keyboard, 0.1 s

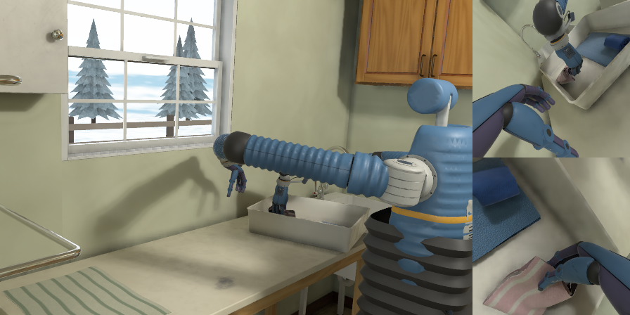R 271 611 2197, 20 77 60, -43 62 -65, 4, tips 14 32 144, 23 51 141, 6 51 141, -10 55 137. L 21 497 2072, 0 100 0, -54 0 -84, 91, tips 15 12 144, 23 -94 142, 6 -94 142, -11 -95 137. Camera 703, 1 16 99, 100 -5 0

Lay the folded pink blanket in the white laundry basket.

R> a2 f2 s2 k1 l1 x4 L> x1
